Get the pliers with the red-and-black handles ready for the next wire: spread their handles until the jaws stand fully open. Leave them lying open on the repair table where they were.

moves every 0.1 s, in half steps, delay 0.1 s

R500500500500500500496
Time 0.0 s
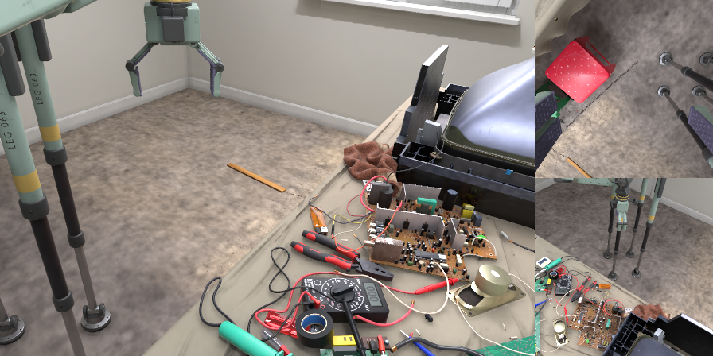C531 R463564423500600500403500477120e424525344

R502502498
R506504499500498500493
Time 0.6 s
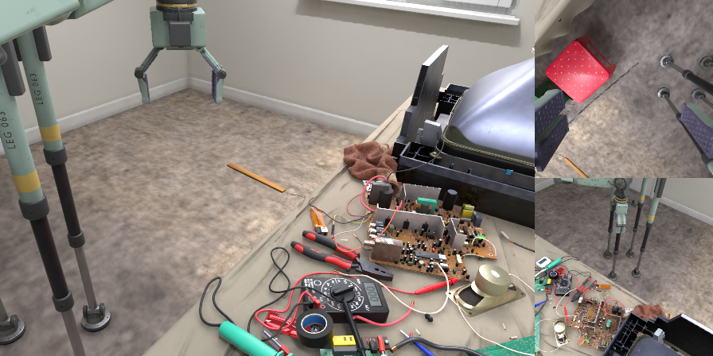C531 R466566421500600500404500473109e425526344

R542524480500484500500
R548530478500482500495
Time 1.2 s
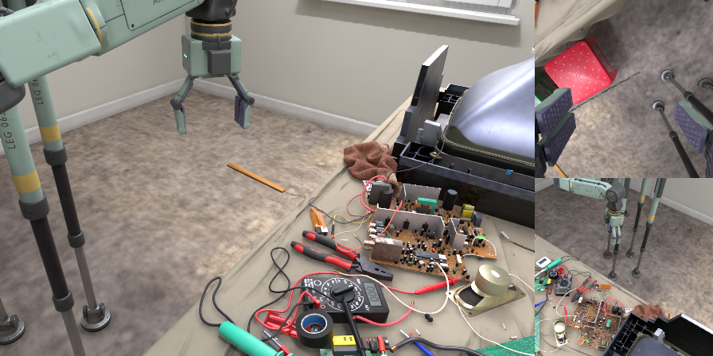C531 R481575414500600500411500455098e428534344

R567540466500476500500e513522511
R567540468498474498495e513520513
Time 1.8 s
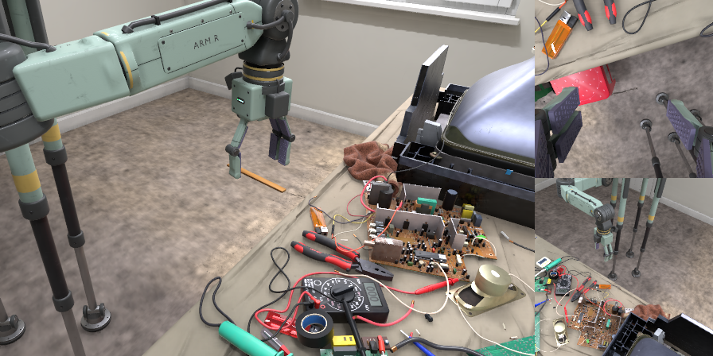C531 R502588404499600500426499433086e432541348

R559534473500478498500
R555532473498480498495
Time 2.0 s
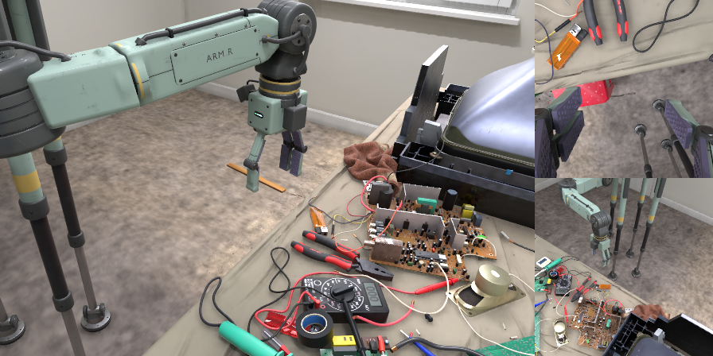C531 R508592401499600501432500426081e434543351

R548528478498482498500
R542524482500484498496
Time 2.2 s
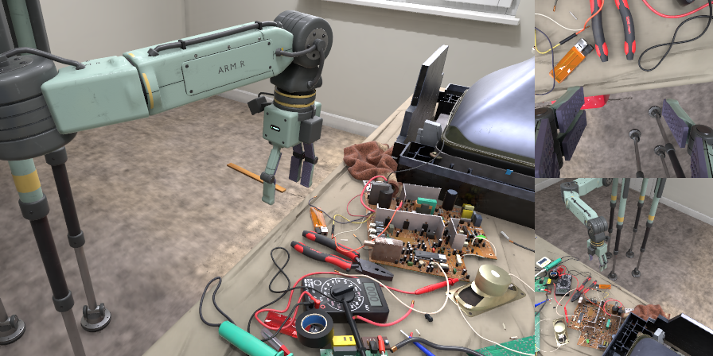C531 R514595398499600500438499422078e435545354

R535522485500486498500
R531520487500488498496
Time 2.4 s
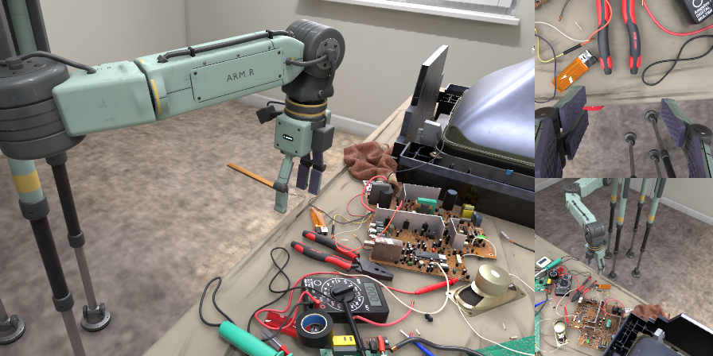C531 R518597396499600500442500418074e437547357

R523514490500492498500
R513506493498496498500
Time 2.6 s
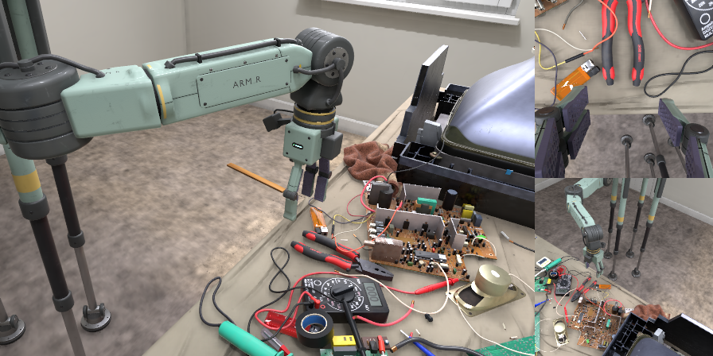C531 R521600395499600501446500416071e438548360

R506502497
hold
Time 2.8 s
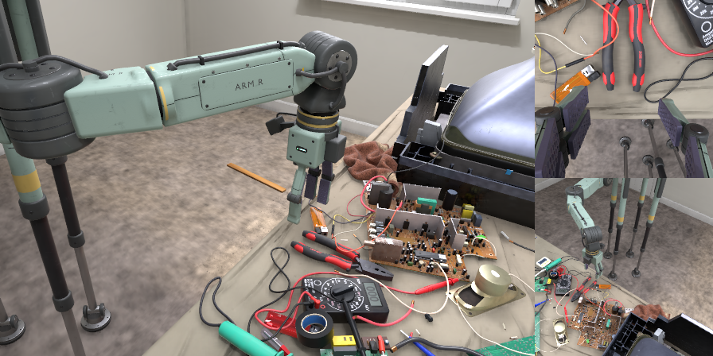C531 R522600394500600500447500415071e439548361

hold
R500500500500500500491
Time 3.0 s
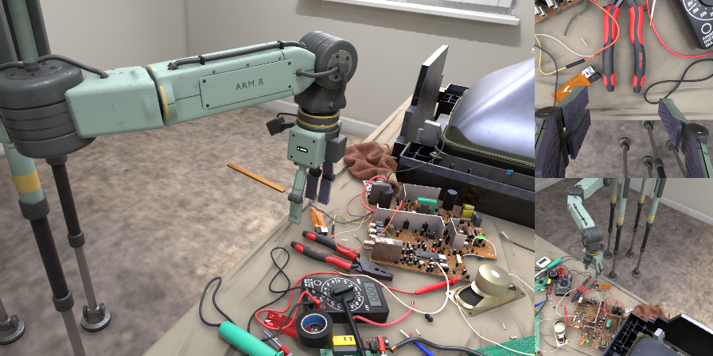C531 R522600394500600500447500415071e439548361

R500502500
R502504498500500500484
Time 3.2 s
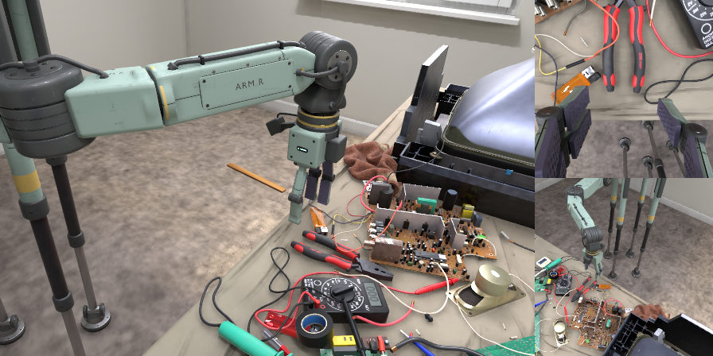C531 R522600394500600500447500415066e439548361

R504508498
R506510497500500500489
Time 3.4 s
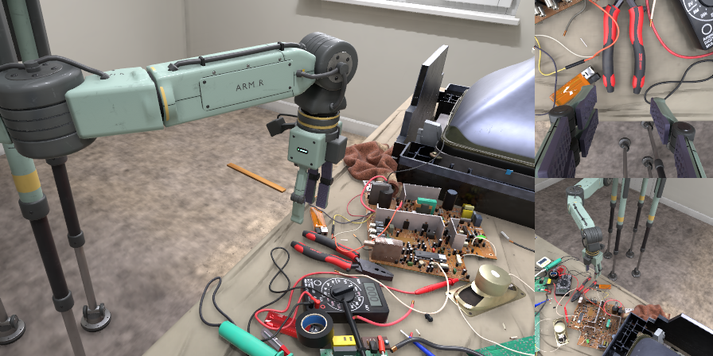C531 R522601394500600500447500415053e439549361

R508514495
R509516493500500500486
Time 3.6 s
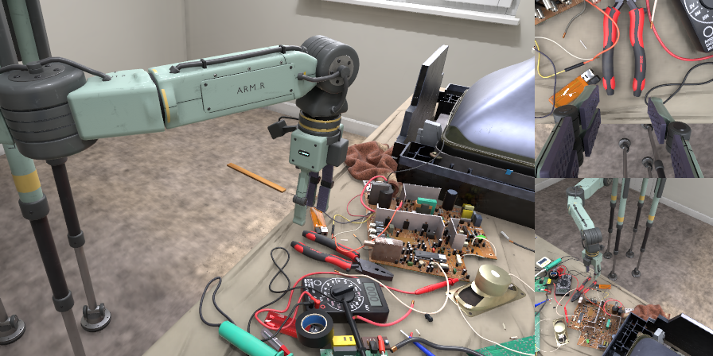C531 R523602393500600500447500415046e439549362

R508518495
R509520493500500500486
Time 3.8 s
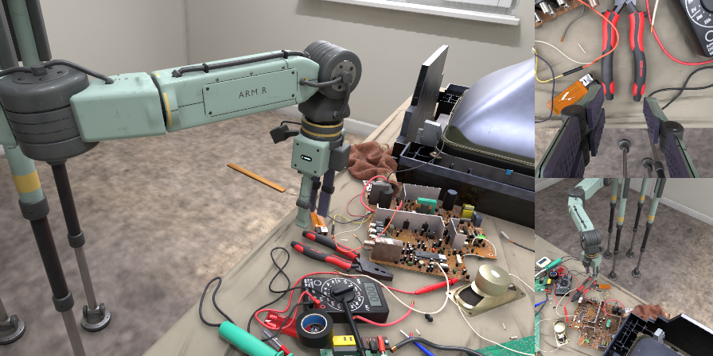C531 R524604393500600500447499415037e439550362

R509522493
R509520493500500500485
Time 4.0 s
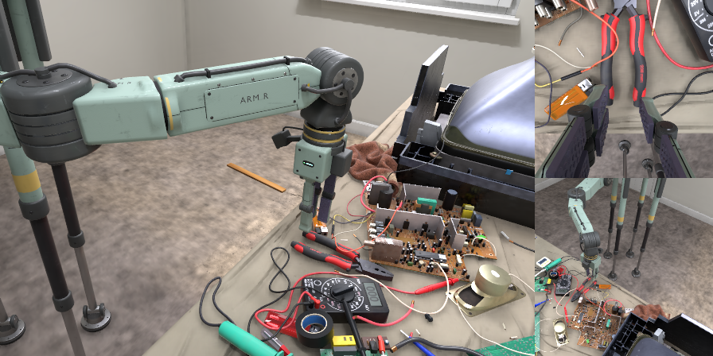C531 R525606392499600500447500415029e440551363

R508518495
R508518495500500500487
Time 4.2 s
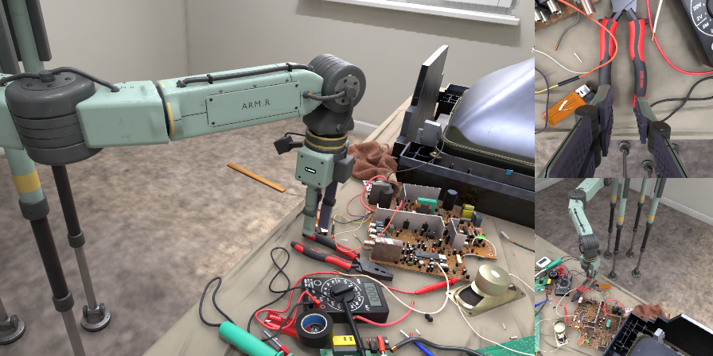C531 R526608391499600500447500415020e440552364

R508516495
R507514495500500498486
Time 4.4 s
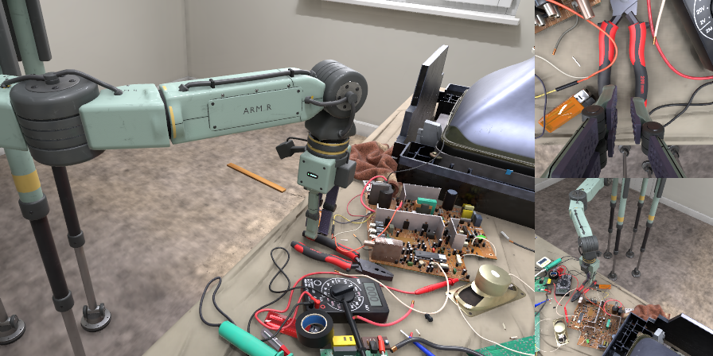C531 R527610391499600500447499415011e440553365

R504508496
R502504498
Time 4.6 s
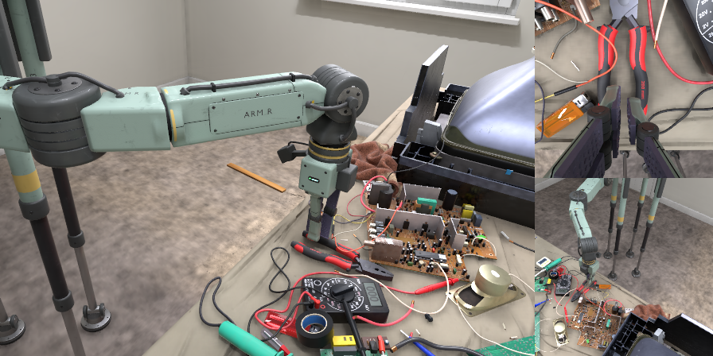C531 R527611390500600500447500415003e440554366

hold
R500502500
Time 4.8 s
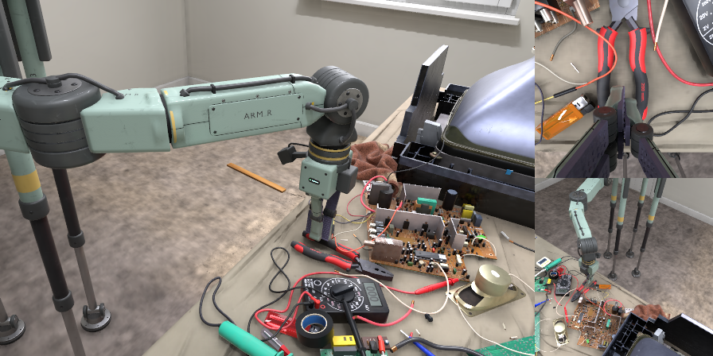C531 R527611390500600500447500415000e440554366

hold
hold
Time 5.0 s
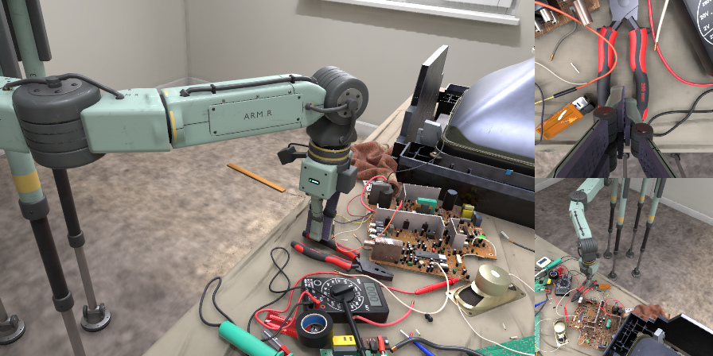C531 R527611390500600500447500415000e440554366

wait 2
R500502500
R500504500
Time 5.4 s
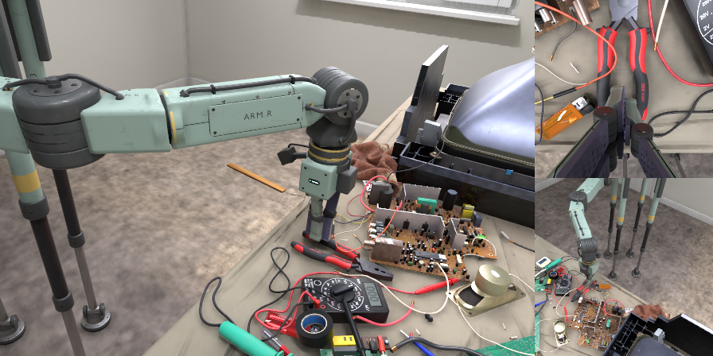C531 R527612390500600500447500415000e440554366

R500508500
R500510500
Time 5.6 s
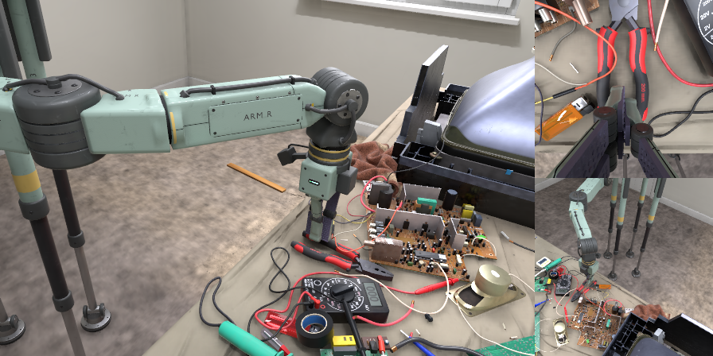C531 R527612390500600500447500415000e440555366

R500510500e500496502
R500510498
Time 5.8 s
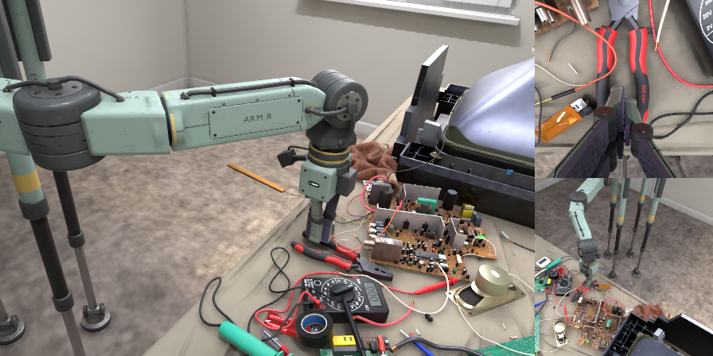C531 R527613390500600500447500415000e440555366

R502510498
R500512500
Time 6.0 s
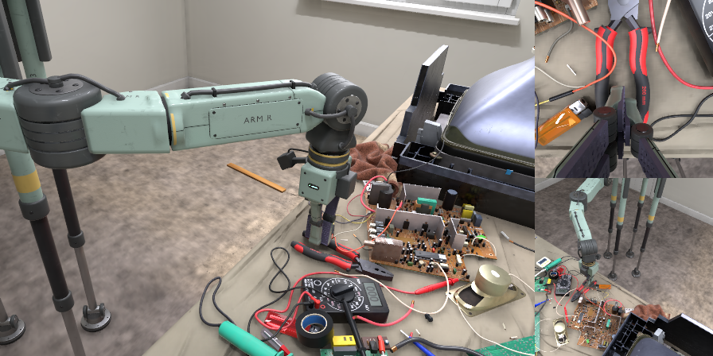C531 R528614390500600500447500415000e440555366

R500512500
R500512500
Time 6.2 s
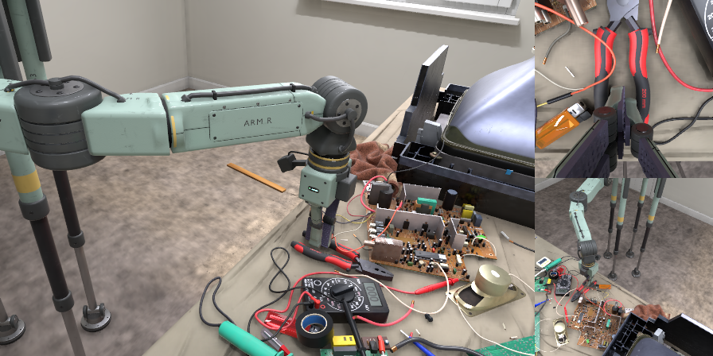C531 R528615390500600500447500415000e440555366

R500512500
R500512500
